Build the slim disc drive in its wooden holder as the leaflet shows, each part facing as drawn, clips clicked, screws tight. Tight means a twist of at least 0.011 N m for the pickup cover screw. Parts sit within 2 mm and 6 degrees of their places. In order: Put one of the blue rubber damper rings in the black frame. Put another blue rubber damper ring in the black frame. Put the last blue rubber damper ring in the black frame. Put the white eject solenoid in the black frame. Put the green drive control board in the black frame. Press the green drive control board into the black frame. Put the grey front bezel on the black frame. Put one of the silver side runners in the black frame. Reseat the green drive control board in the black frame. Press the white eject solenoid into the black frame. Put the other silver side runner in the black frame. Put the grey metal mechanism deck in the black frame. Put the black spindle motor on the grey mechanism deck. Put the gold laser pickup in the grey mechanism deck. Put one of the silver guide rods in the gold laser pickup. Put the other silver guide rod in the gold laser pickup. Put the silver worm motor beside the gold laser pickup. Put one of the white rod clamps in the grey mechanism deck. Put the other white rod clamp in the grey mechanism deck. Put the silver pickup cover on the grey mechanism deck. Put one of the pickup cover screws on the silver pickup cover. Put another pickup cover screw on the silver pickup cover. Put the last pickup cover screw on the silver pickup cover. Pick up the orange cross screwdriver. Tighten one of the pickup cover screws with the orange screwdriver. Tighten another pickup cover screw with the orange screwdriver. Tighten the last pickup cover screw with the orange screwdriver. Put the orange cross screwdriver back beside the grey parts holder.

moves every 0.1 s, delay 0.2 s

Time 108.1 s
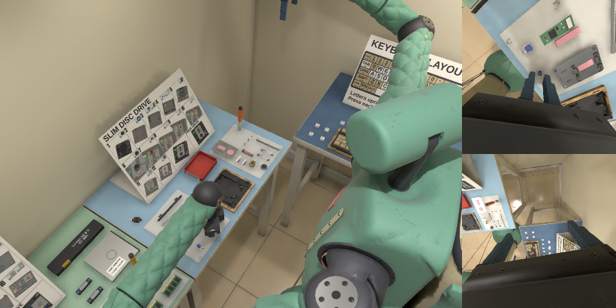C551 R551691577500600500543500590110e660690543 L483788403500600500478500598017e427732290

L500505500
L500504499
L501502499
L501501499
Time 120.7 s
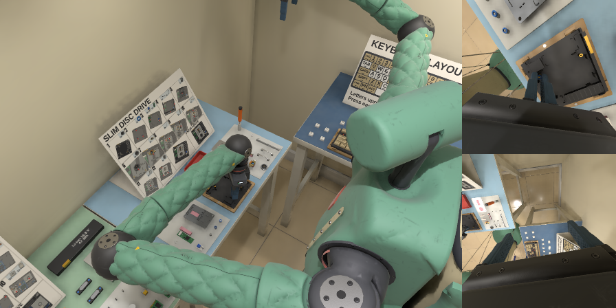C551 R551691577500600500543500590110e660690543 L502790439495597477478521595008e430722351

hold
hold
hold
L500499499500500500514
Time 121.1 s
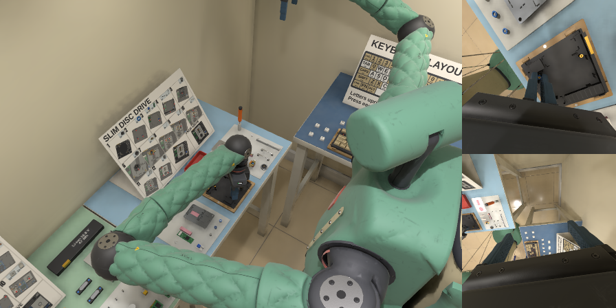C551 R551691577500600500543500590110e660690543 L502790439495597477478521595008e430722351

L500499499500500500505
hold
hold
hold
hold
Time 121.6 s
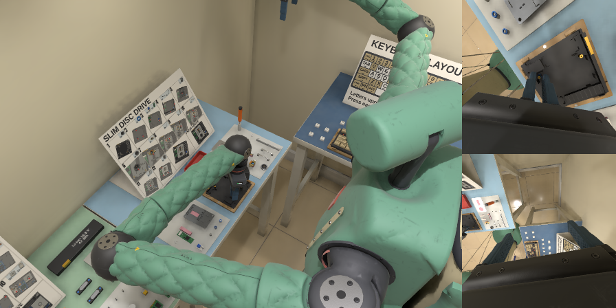C551 R551691577500600500543500590110e660690543 L502790439495597477478521595013e430722351

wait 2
L501497498
L501495498
L500493498
L500491498500501500500
L499490497501504500500
L499490495501507499500
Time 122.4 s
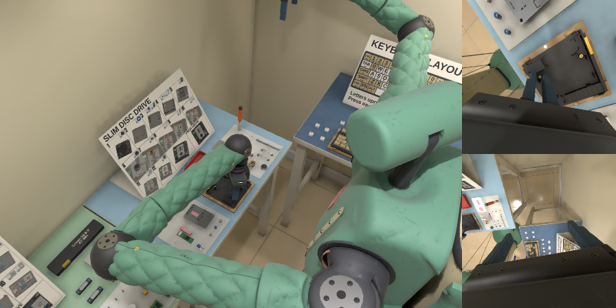C551 R551691577500600500543500590110e660690543 L502788439495597477478521595013e430721351

L497492493501511498500
L496495492501514498500
L496498491502516498500
L497499491502517498500
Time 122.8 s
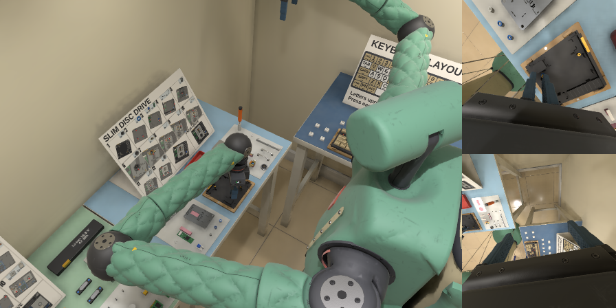C551 R551691577500600500543500590110e660690543 L501785437494598479490520597013e428718348

L496499491502518497500
L496498491502517497500
L496498491502517498500
L497498491502517498500
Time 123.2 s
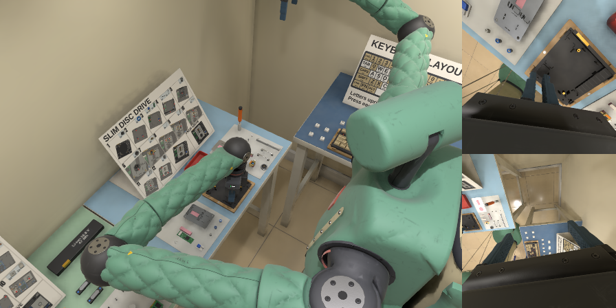C551 R551691577500600500543500590110e660690543 L499785434493598483515518597013e426716343

L497498491502517498500
L496499491502517497500
L496499491502517497500
L496498490501517498504
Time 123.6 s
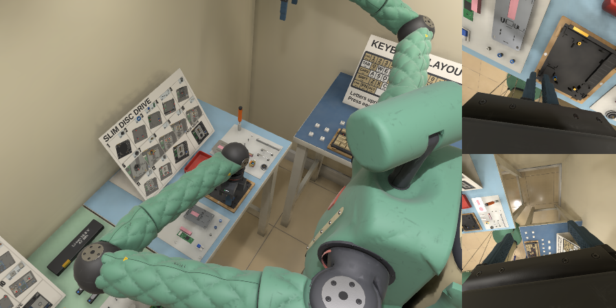C551 R551691577500600500543500590110e660690543 L498785430492599488539514591013e424714338

L496498490501517498500
L496498491502517497497
L496498491502517497500
L496498491502517498500
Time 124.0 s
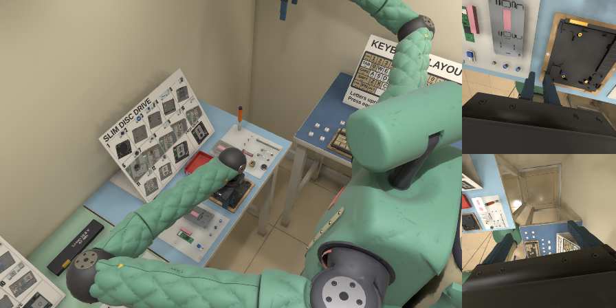C551 R551691577500600500543500590110e660690543 L496785427494599492561511579017e423711332

L497499491502517498500
L497499490502517497500
L497499490502516497500
L497498490502517497500
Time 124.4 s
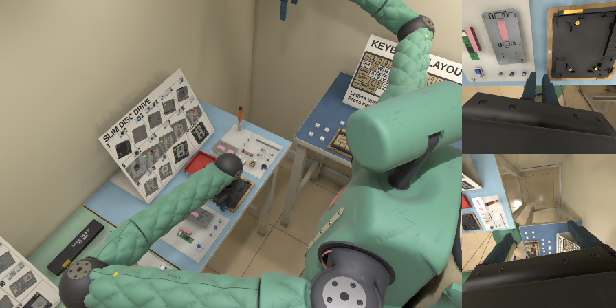C551 R551691577500600500543500590110e660690543 L494785424496600496579506561013e421709326

L497499490501516498504
L497500491501515498500
L496503491501514498500
L496504491501513498497
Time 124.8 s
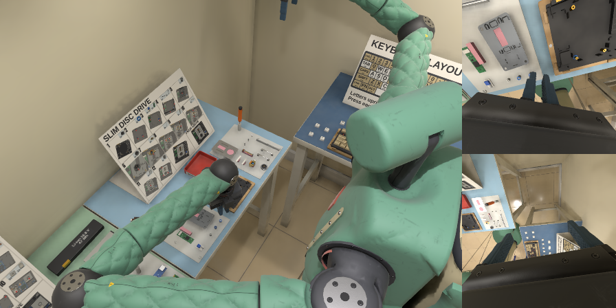C551 R551691577500600500543500590110e660690543 L493785420499600499591502541013e421708319

L498506492500510499500
L498507493500507500500
L499508495500504500500
L499507497500502500500
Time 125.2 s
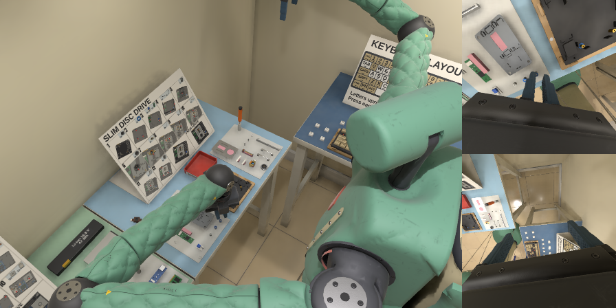C551 R551691577500600500543500590110e660690543 L492787417501600499597499525014e420708315

L500505498
L500503499
L501502499
L500501499501500501500
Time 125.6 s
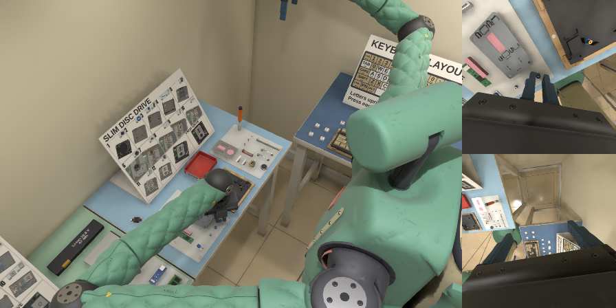C551 R551691577500600500543500590110e660690543 L491790416501600499598499522014e421709315

L500500499
hold
hold
L501499499500500500497
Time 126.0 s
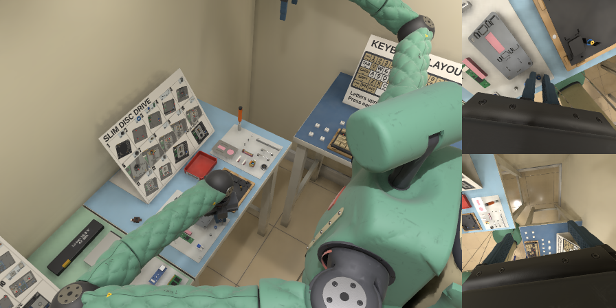C551 R551691577500600500543500590110e660690543 L491791416500600500598500522014e421710315

L501499499500500500496
hold
L500499498500500500497
hold
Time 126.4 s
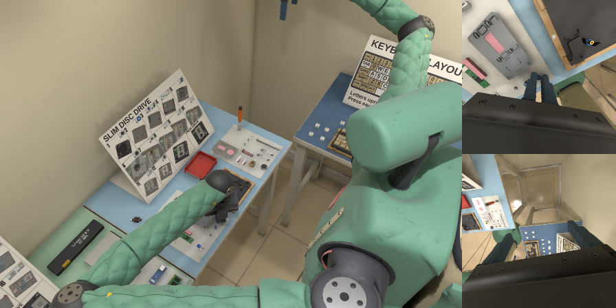C551 R551691577500600500543500590110e660690543 L491791416500600500598500522010e421710315

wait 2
L501498499
L501496500
L501493500
L501491500
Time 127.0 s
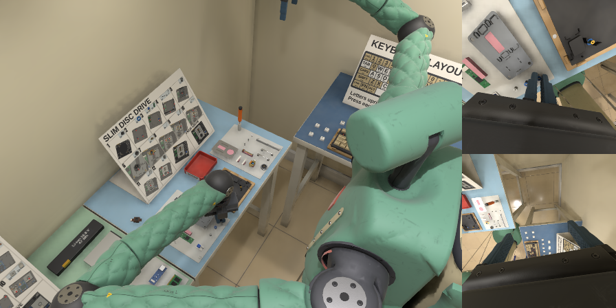C551 R551691577500600500543500590110e660690543 L491791416500600500598500522008e421709315

L503489504
L505488509
L509488515500500499500
L512491520500500498500
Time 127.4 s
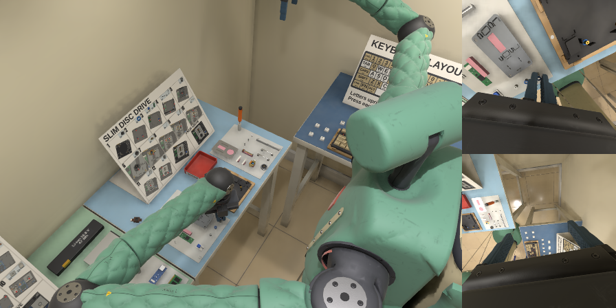C551 R551691577500600500543500590110e660690543 L492788418500600500598500522008e420708317

L514494524501500496500
L514497525501500495500
L515498525501500494500
L516498526501500494500
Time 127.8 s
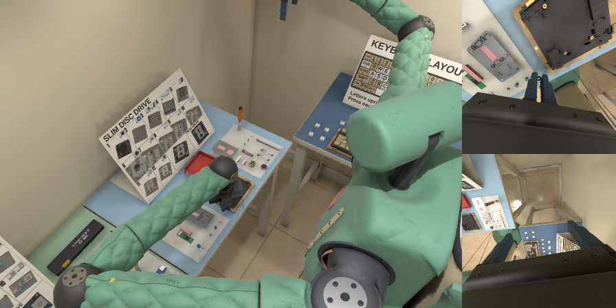C551 R551691577500600500543500590110e660690543 L497785427504600500597496522008e422709327

L517499526501500493500
L516500526501500493500
L514500525502500494500
L513500523502500494500
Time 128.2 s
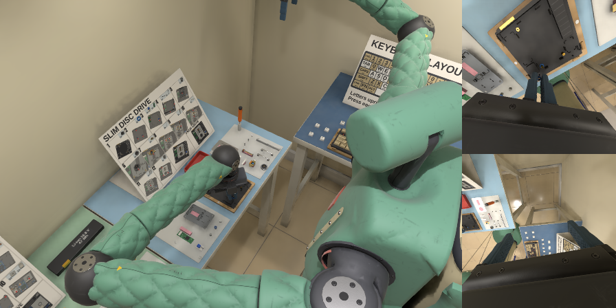C551 R551691577500600500543500590110e660690543 L503785438514599501597486522008e424714336

L511501518501500495500
L508503515501500497500
L506504509501500498500
L504505504
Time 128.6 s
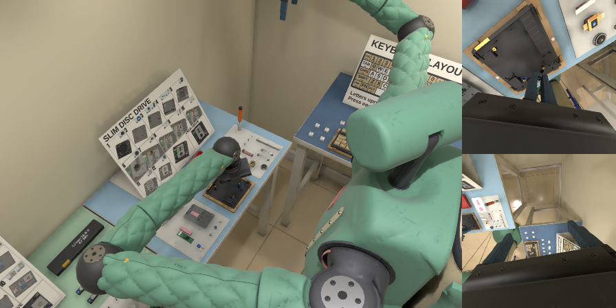C551 R551691577500600500543500590110e660690543 L508785448521598502595479522008e426718343

L502504501
L501503500
L500502499
hold
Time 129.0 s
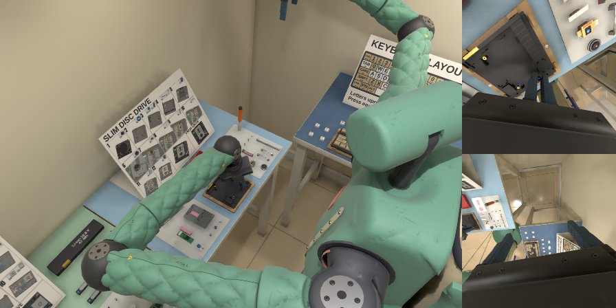C551 R551691577500600500543500590110e660690543 L509788450523597503595477522008e427720344

hold
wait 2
L501500499
hold
L500500499
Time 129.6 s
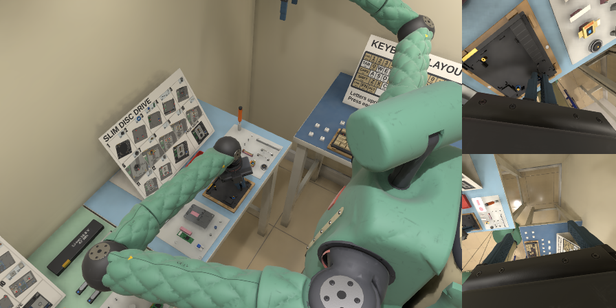C551 R551691577500600500543500590110e660690543 L509789450522597503595477522008e427720344

L500500499
L500501499
hold
L500500499
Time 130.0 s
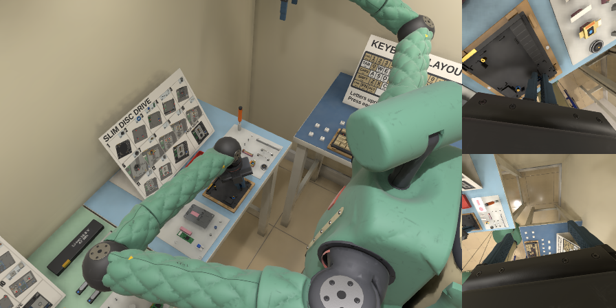C551 R551691577500600500543500590110e660690543 L509789450522597503595477522008e427721344

L500500498
hold
hold
L501499499
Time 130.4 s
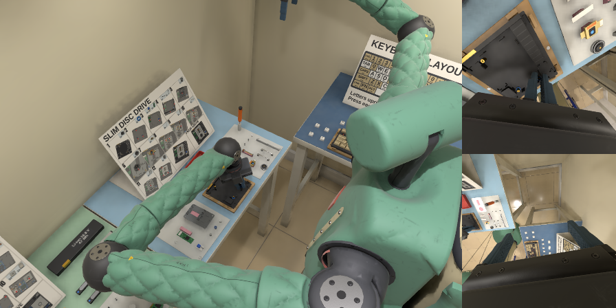C551 R551691577500600500543500590110e660690543 L509790450522597503595477522008e427721344

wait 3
L500499499
L500500499
hold
L500499498500500500504
hold
hold
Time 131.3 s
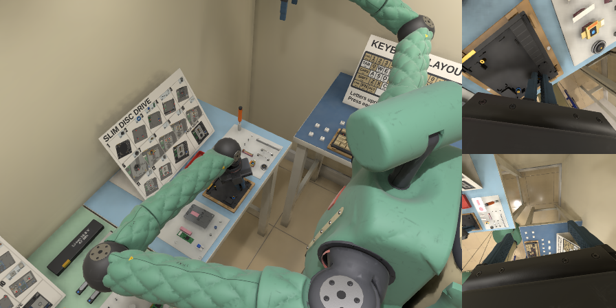C551 R551691577500600500543500590110e660690543 L509790450522597503595477522012e427721344

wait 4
L501499499
hold
hold
hold
L501497499
L501495499
L500493498
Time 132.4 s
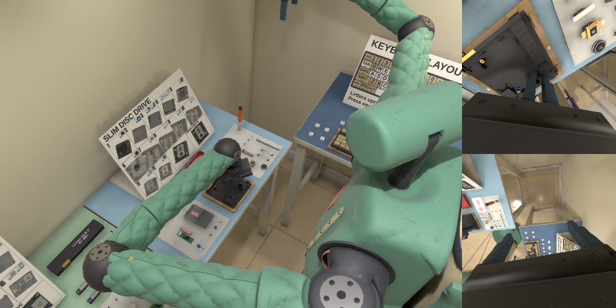C551 R551691577500600500543500590110e660690543 L509790450522597503595477522012e427721344

L499491497500500501500
L497490493500500502500
L494490487499500504500e496487499
L489493478499500507500e494483493
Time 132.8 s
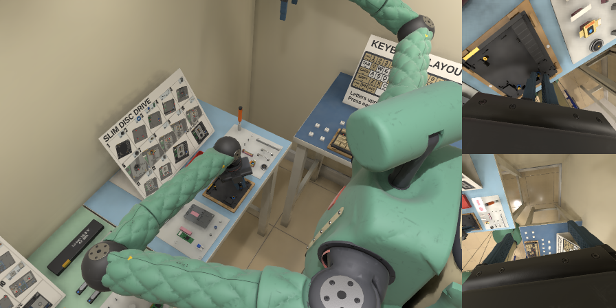C551 R551691577500600500543500590110e660690543 L508787449521598503595479522012e427719343

L485495472499500509504
L482496467498500511500
L481498464498500512500
L481498463498500513497
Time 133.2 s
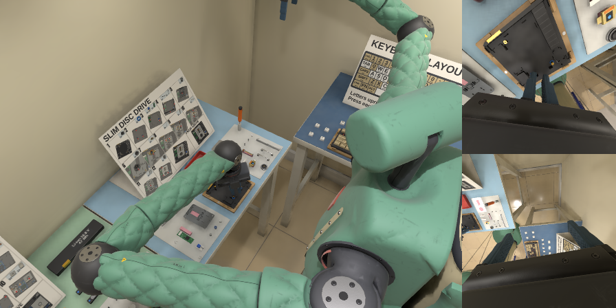C551 R551691577500600500543500590110e660690543 L502785438509600501597491522016e424711337

L481498463497500513500
L481497463497500512500
L481498464498500512500
L483499468498500510500
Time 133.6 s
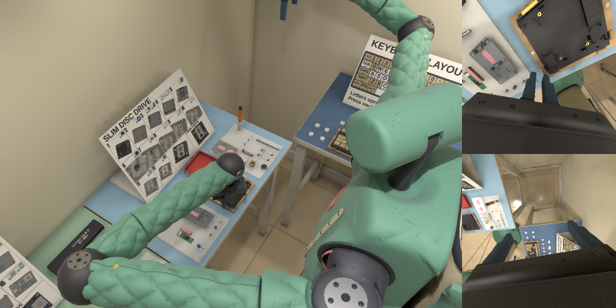C551 R551691577500600500543500590110e660690543 L494785423491600498597509522013e421704329

L486501472498500508500
L491503480499500505500
L494506485499500503504
L497507490
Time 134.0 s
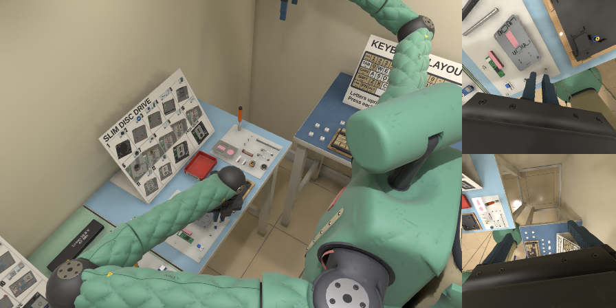C551 R551691577500600500543500590110e660690543 L488786412479598496595521522013e420700322

L498506494500500501500
L499506497500500501497
L500506498
L500505499
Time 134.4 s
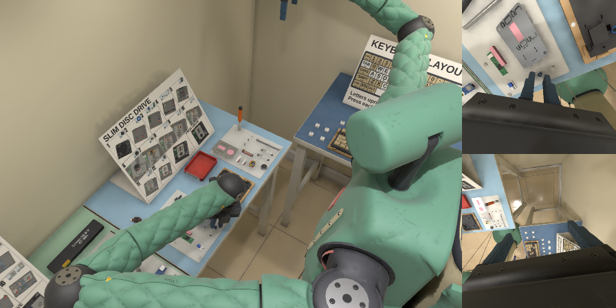C551 R551691577500600500543500590110e660690543 L487789409478597495595523522017e420701320

L500504499
hold
L501501499
hold
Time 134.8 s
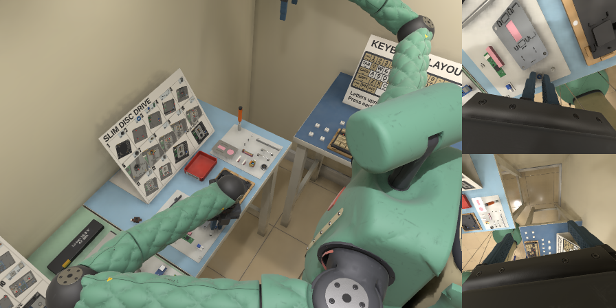C551 R551691577500600500543500590110e660690543 L487791409478597495595523522014e420702320

hold
hold
hold
L500499498
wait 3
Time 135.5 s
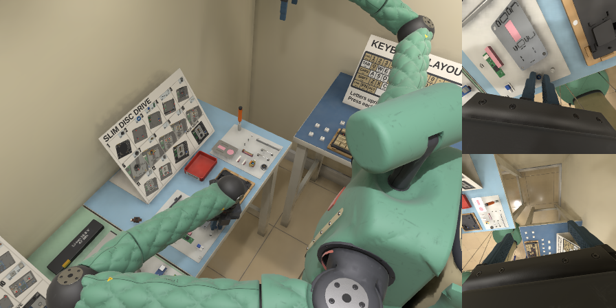C551 R551691577500600500543500590110e660690543 L487791409478597495595523522014e420703320

hold
L500498499500500500497
L500498499500500500496
L501498499500500500509
L501499499500500500497
hold
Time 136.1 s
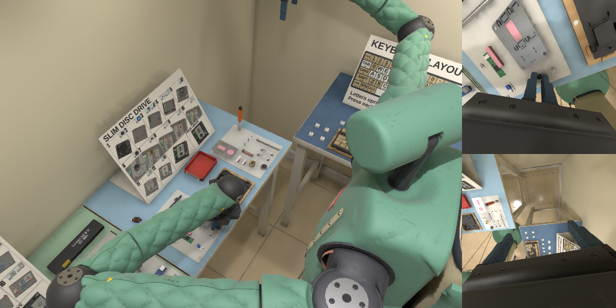C551 R551691577500600500543500590110e660690543 L487791409478597495595523521010e420703320

L500499499501500500497
hold
L499500498500500500500
L500500498
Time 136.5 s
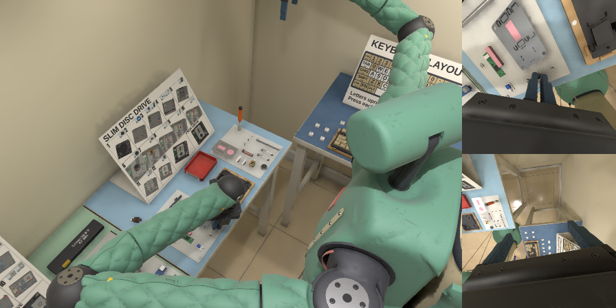C551 R551691577500600500543500590110e660690543 L487791409478597496595523522007e420703320

hold
hold
L500500499500500500507
hold
hold
